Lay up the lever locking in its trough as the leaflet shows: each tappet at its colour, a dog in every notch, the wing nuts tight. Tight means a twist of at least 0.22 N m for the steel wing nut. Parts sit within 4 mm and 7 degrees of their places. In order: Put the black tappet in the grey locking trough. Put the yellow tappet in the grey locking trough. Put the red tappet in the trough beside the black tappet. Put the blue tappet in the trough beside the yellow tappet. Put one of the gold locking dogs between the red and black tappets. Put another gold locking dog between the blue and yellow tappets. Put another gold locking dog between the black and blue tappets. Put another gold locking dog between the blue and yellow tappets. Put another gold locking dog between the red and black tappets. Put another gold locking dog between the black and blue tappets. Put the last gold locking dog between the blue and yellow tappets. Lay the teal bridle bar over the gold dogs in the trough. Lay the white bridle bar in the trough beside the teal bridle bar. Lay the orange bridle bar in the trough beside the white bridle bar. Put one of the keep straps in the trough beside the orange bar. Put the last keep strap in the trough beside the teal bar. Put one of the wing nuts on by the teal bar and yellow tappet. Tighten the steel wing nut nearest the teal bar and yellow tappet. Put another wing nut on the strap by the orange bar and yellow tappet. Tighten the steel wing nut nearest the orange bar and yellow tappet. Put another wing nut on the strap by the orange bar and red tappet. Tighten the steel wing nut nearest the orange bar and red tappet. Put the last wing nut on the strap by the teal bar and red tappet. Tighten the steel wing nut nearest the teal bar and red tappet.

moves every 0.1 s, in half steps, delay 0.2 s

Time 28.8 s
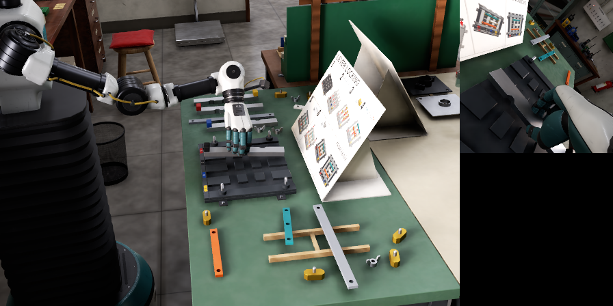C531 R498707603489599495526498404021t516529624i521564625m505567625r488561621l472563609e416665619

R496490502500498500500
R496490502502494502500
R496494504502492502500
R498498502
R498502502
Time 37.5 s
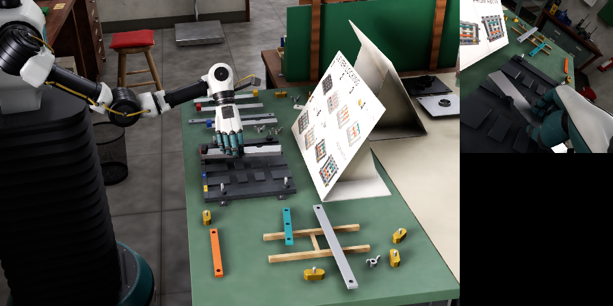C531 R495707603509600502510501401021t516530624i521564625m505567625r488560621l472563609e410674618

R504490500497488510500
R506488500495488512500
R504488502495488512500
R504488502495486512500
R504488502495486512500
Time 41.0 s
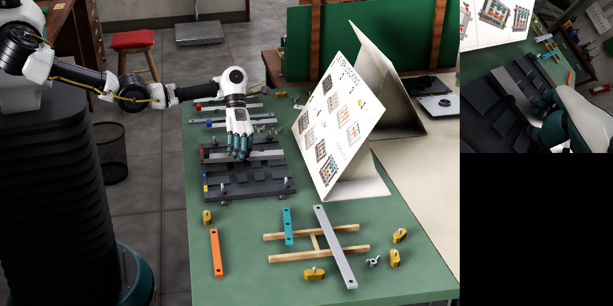C531 R498711603484599493529498404021t515530624i521564625m505567625r488561622l472563609e418663619

hold
R494494502
R496488502
R498478504500500500500
R500470504500500498500
R502466504500500496500
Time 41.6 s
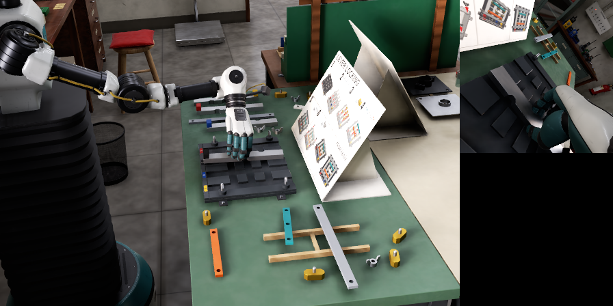C531 R497711603484598493529498404021t515530624i521564625m505567625r488561622l472563609e418664619

R500472502
R498480502
R498484502
R498486502
hold
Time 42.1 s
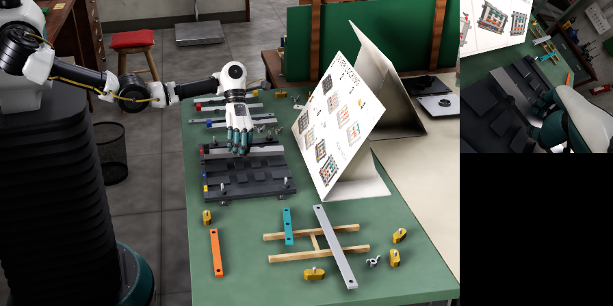C531 R498707603485599493529498404021t515530624i521564625m505567625r488561622l472563609e418664619

hold
hold
R496490502500502496500
R494490502502502492500
R492492502503504488500
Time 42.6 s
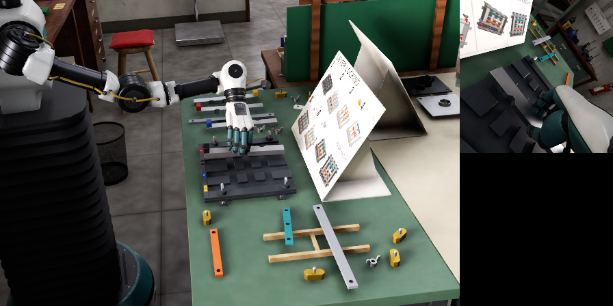C531 R498706603485599493528498404021t515530624i521564625m505567625r488560622l472563609e418663619

R492492500505506486500
R492492500505508484500
R492492500505508484500
R492492500505506484500
R492492502503506484500
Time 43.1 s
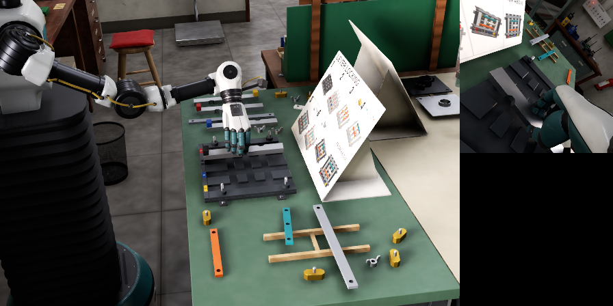C531 R497707603494600497525499403021t515530624i521564625m505567625r488561622l472563609e414669619

R492492500503506484500
R490492501503508484500
R490492499505508484500r501496499
R490494501505506484500
R494494502503504486500
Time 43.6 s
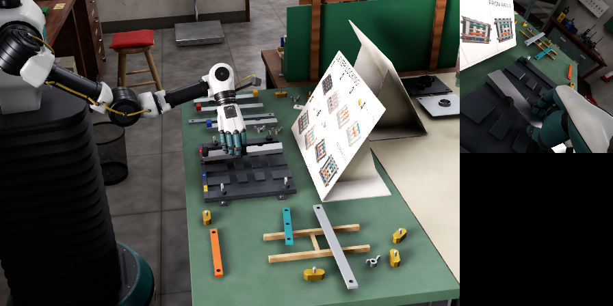C531 R496707603507600500519499402021t515530624i521564625m505567625r488561621l472563609e409674618

R496494502501504490500
R496492502500504492500
R496506498t505522488i500488495m500495500r500496499l500496500
Ri499486494m500495501
R498494502l500496500
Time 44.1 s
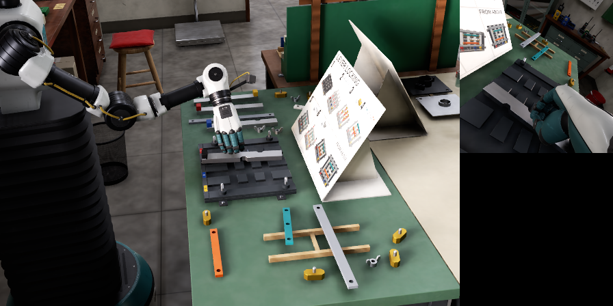C531 R496706603517599502515500401000t514549616i521555622m505555619r489557621l472563609e406678618

Rt505520489i498484494m500493499r500498499l500497500
Rt506521488i500482493m500492498l500497500
Rt506522487l500497500
R498498500t506524486i501480491m500491497l500497500
Rt501492507i500500502m500500503r499500502l500496500
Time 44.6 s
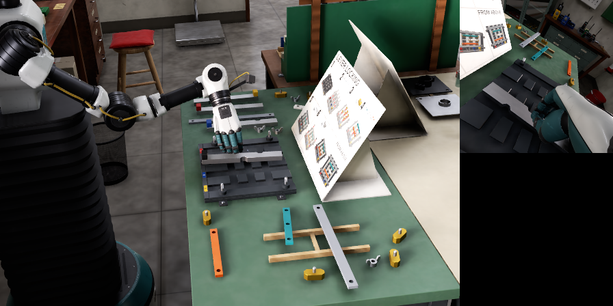C531 R496706603517599502514500401000t514550618i518555624m504554622r488554619l472557609e406678618

Rm500499502
Rt501478505i499511501m500511501r499511502l500511500
R498494502t501472502i500517500m500524502r500520501l500520500
R498490502t500477500i500519500m500521500
R498484502r500513500
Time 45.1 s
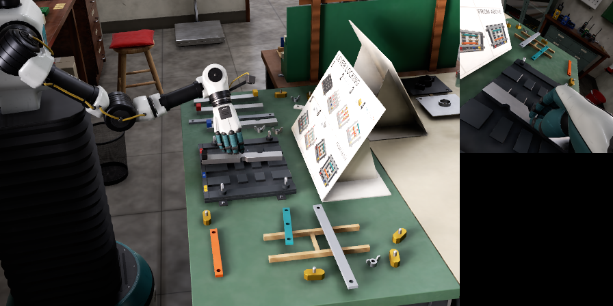C531 R496706603517599502515500401000t515542624i521556626m504554625r487555621l472555610e406678618

R498480502m500503499l501507499
R498476502
R498476502500494500500
R498480500500472502500
R498490498500450502500
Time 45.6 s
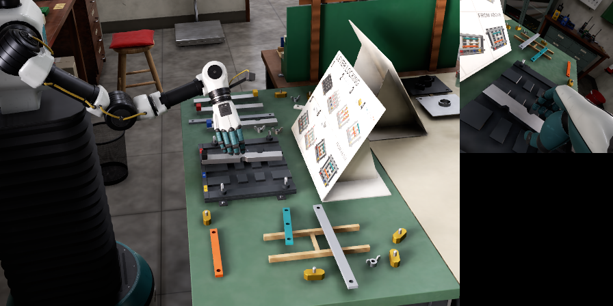C531 R496704603517599502515500401041t515519624i521575626m504575625r487575622l473576609e407677618

R496496496500434504500
R498496498498428504500
R498494498498428504500
R500496498498426502500
R498496498498426502500
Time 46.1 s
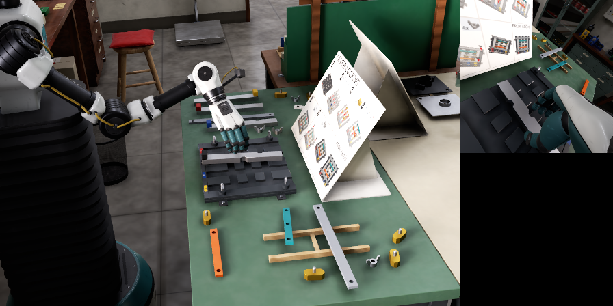C531 R496702603511599508557500418042t515519624i521575626m504575625r487576622l473577609e401684613

R498496498498426502500
R498494500496428504500
R498496500496426502500
R498494502496426502500
R498496500496426502500
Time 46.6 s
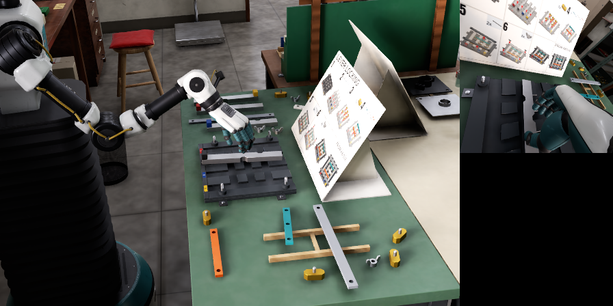C531 R496702602504599511592501460042t515519624i521575626m504575625r487576622l473577609e399687604

R498494500496428502500
R498496500496426500500
R498494500498426500500
R498496500498426500500
R498496500496428500500
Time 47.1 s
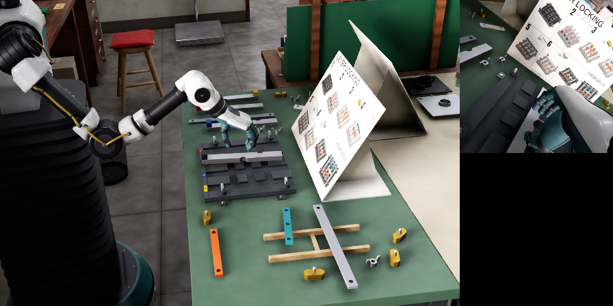C531 R496701602497600507598502520042t515519624i521575626m504575625r487576622l473577609e401686591

R498496502496428498500
R496494502496426498500
R496494500498426498500
R496494500498428498500
R498496500498428496500
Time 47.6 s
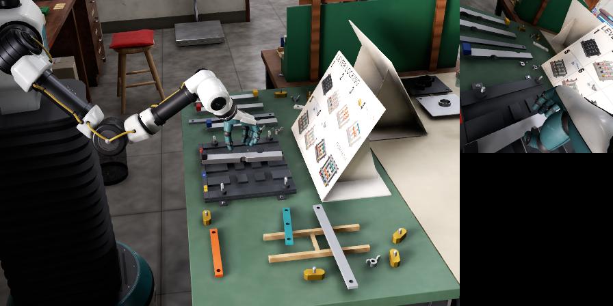C531 R495701602495600501568503573042t515519624i521575626m504575625r487576622l473577609e408679583

R496494500498426496500
R496496500498432496500
R496494500498446496500
R496496502498464498500
R496496502500480498500
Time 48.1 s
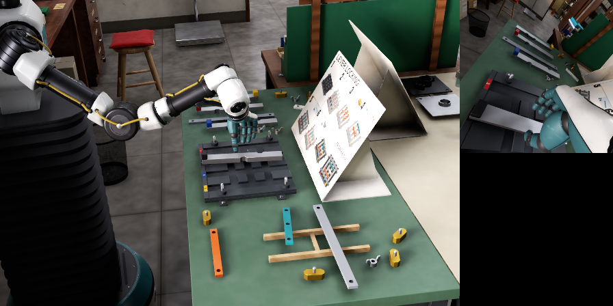C531 R495701601498600497515503599042t515519624i521575626m504575625r487576622l473577609e418667584

R498496502
R498496500500498500500
hold
hold
R496508502
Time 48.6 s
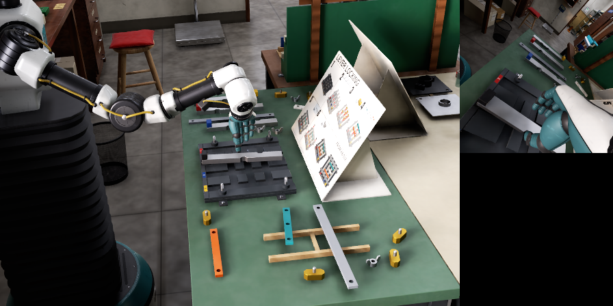C531 R495701601500600497497503600042t515519624i521575626m504575625r487576622l473577609e422663586

R494520500
R494536498
R494542498
R496538498
R496524500500502500500
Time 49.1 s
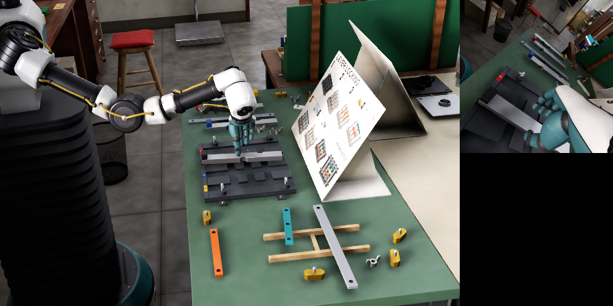C531 R495706601500600497497503600042t515519624i521575626m504575625r487576622l473577609e421664586

R498510500
R496504502
R496500502
hold
hold
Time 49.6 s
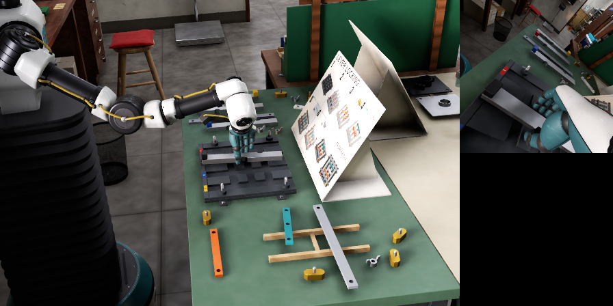C531 R495711600500600497498503600042t515519624i521575626m504575625r487576622l473577609e420665586

Rt500507500i500494500m500495500r500495500l500494500
hold
Rm500495500r500495500l500494500
Rt500505500i500494500m500495500r500495500l500495500
Rt500504500i500494500m500495500r500495500l500495500
Rt500499500i500494500m500495500r500495500l500495500
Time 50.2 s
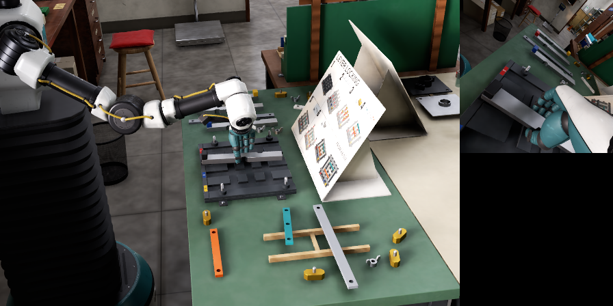C531 R495711601500600497498503600030t515525625i521570626m504570625r487570622l473571609e420665586

Rt501509498i500495499m500498499r500498499l500496500
Rt502526491i499487495m500494497r500496499
R498498498498500500500t505541482i499480492m501491496r501495498
Rt505543479i499477491m501488495
Ri499476491m501487495r501494498l500499500
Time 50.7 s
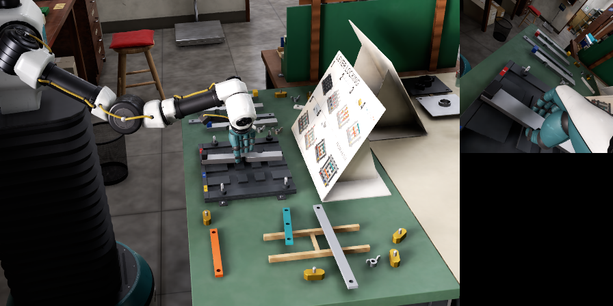C531 R495711601500600497498503600026t515527624i521567626m504567625r487567622l472565609e420665586

hold
R498494500
R498490500
R498482500
R496474498
R485458479502508496500
R473446454502514492500
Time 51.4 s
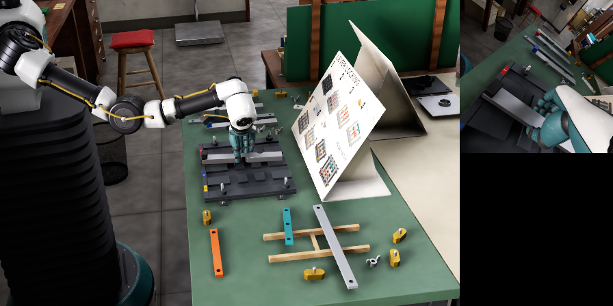C531 R495711600499600496498504600024t515529624i520567625m504568625r488567621l472563609e420665586

R462438432503520490500
R462430430505520490500
R473448452504514494500
R487470483
hold
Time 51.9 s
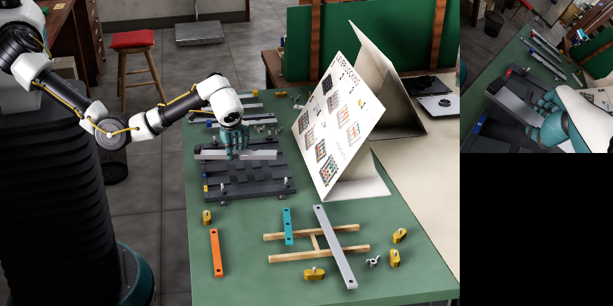C531 R489699587505600498510501599024t517529624i520568625m504567625r488566621l472563609e410672568

R500492506
hold
Rt502540480i500474490 B501502504
B505507518
B510515536
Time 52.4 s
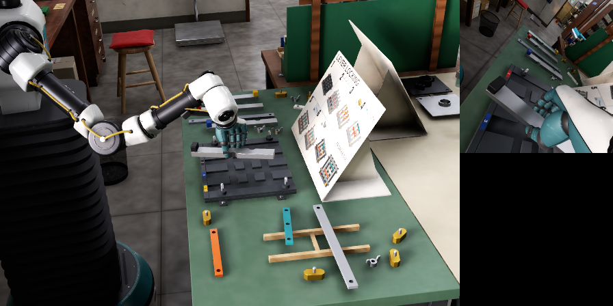C531 R488699587505600499511500599024t517529624i520568625m504567625r488566621l472563609e410672568

B514522552
R501492512498500500500 B517526562
B517527564
B516525559
Rt501540480r500496499 B512519545
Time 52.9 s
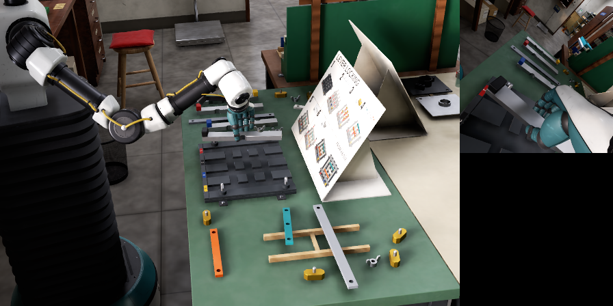C531 R497699617505600500498500600023t517529624i519568625m504567625r488566621l472563609e422672588

B508511528
hold
hold
hold
hold
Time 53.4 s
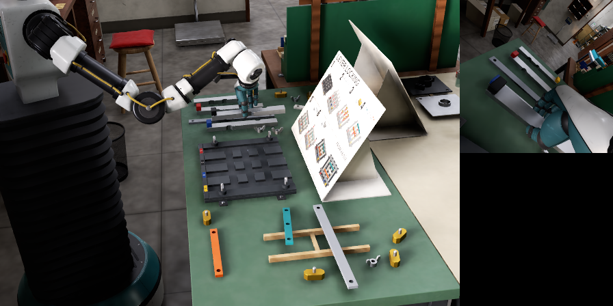C531 R501699649505600500484501599024t516529624i519568625m504567625r487566621l472563609e431672609

hold
hold
Rt501540480m500488495
hold
hold
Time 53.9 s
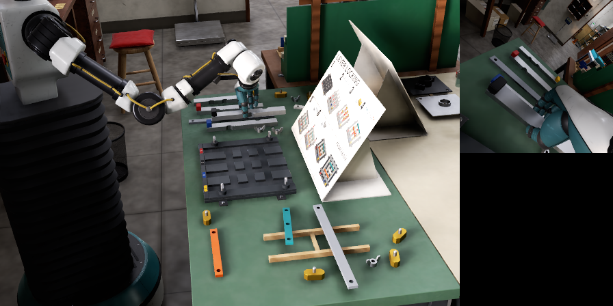C531 R501699649505600500485501599024t516529624i519568625m504567625r487566621l472563609e431672609

hold
hold
R495492479
R490494454
R489498422
